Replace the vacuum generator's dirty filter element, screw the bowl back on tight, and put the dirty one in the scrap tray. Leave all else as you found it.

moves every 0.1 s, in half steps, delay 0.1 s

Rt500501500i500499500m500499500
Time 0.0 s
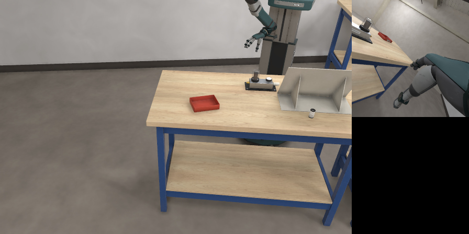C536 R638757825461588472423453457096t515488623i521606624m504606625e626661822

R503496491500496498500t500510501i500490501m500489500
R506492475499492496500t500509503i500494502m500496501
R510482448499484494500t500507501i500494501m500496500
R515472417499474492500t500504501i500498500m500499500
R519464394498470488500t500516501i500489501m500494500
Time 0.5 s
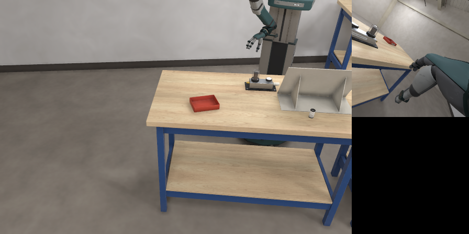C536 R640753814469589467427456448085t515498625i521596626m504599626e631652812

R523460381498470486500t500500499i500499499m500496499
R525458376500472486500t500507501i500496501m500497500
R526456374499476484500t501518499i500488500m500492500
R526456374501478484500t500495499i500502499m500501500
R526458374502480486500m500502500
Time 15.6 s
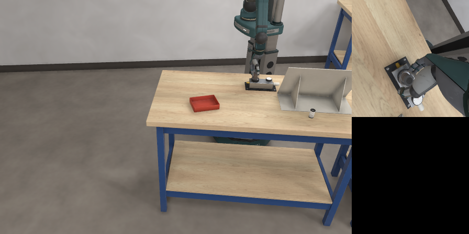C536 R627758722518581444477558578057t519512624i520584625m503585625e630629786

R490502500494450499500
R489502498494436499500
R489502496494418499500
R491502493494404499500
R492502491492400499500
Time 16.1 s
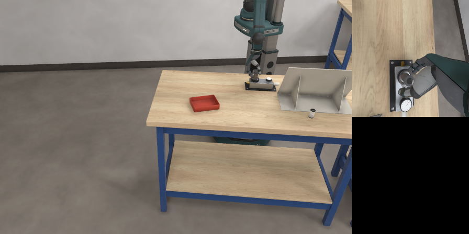C536 R626758722547581465438559552058t515512624i521584625m503586625e626630785

R494502489494396499500
R496502488494394499500
R498504488494394499500
R500504488496394499500
R504502487498392500500
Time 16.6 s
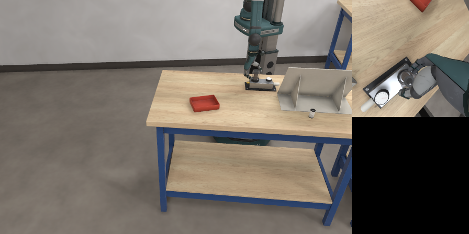C536 R626757722558580518424560477059t514511624i521583625m504586625e624634782

R506502489500390500500
R509502491502388500500
R511502492502386500500
R511502494502386502500
R512502496504386501500
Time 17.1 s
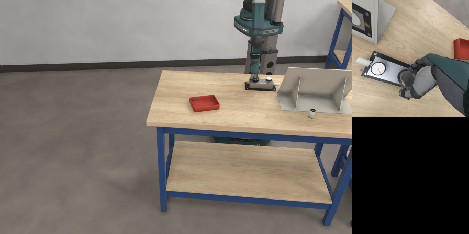C536 R626757721514581557481558421058t514511624i521583625m504585625e627638780

R512502498506384501500
R511502502506384501500
R511502504506384501500
R509502507506386501500t503535492m501486498
R508502509506386501500
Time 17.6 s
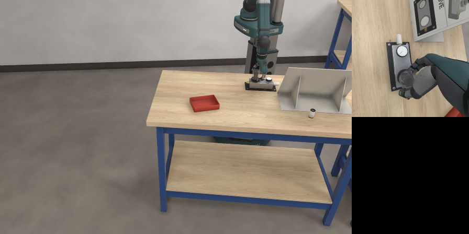C536 R627757722455581538559559445058t514511624i522583625m504585625e632637780

R506504511506388501500
R502504512506388501500
R500504512504390501500
R498504512504392501500
R494504511504398501500
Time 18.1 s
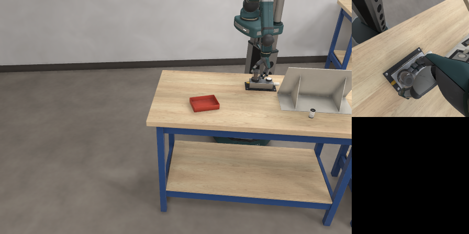C536 R627757722443580481576560523059t515511624i522583625m504585625e634633783

R493504509502416500500
R495504507500440500500
R497504505498466500500
R498504502498486500500
hold
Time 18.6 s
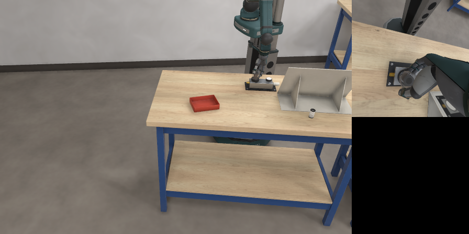C536 R627757722461581455551559562058t515511624i522583625m504585625e634631784

hold
R500504502t501527495i499485498m501489499
Rt500509500i499495500m500496500
Rt500499500i500501500m500501500
Rt500497500i500504500m500503500
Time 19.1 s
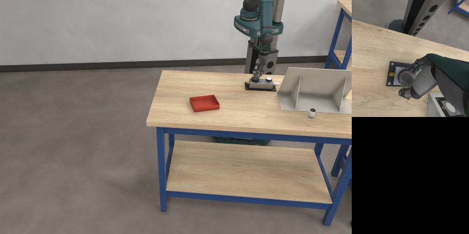C536 R627757723462581455551559563060t514509624i521583625m503585625e634631784

Rt501496500i500506500m500506500
Rt501490500i500512500m500508500
Ri500514500m500503501
R500502500498502500500t500496500i500508500
R502500500498514500500t500501500i500499500
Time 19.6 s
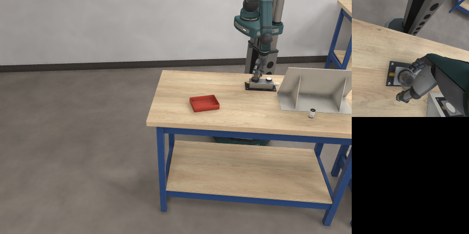C536 R627758723461580454551560562079t515499624i521596625m503592625e634631784

R504498497498532500500i500496500
R505500495500560500500t500502500
R505500493500584500500
R505500491500598500500m501500500
R502500489500604500500
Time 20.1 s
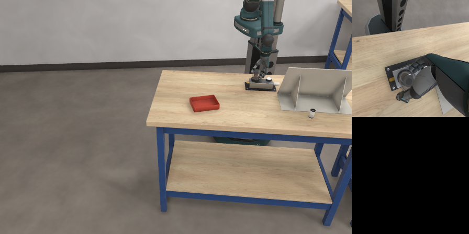C536 R627757722442580485577560520075t515502624i521592625m504591626e635634782

R500502488500606500500
R498500488498608500500
R496500490500612500500
R492500491500612500500
R491500491500612500500
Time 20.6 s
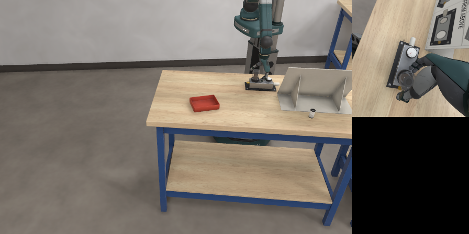C536 R627758721457580542557560445075t515502624i521592625m504591626e631639779

R489500494498614500500
R489498496498614500500
R488498498498614500500
R488500500500612500500
R488500504500612500500
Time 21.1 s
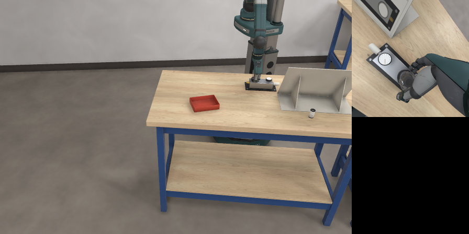C536 R626757721516580558478560423075t515502624i521592625m504591626e626639779

R489500506500610500500
R489500508500610500500
R493500509500608500500
R496500511500606500500
R498500512500604500500
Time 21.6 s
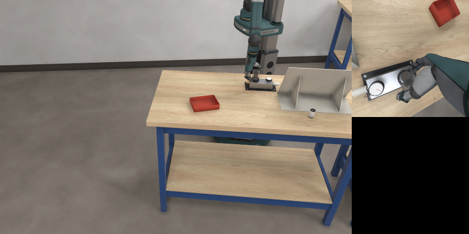C536 R626758721558580516423560479075t515502624i521592625m504591626e624634783

R498500512500604500500
R502500512500604500500
R504500512500602500500
R506500509500598500500
R508500509500596500500
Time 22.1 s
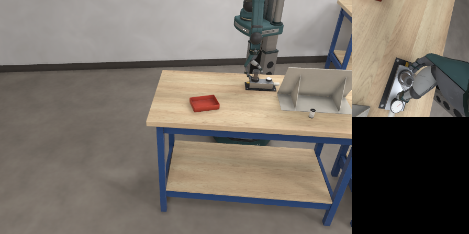C536 R626758722546580461439560551075t515502624i521592625m504591626e627629786

R507500507502594500500
R507500505502588500500
R507500503500566500500
R504500501500542500500
R502498500500520500500
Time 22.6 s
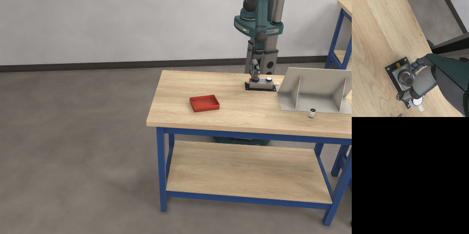C536 R626758723511580441485560579075t515502624i521592625m504591626e630629786

R500498500500506500500
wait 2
Rt500506500i500495500m500495500
hold
Ri500495500m500495500
Rt500505500i500495500m500495500
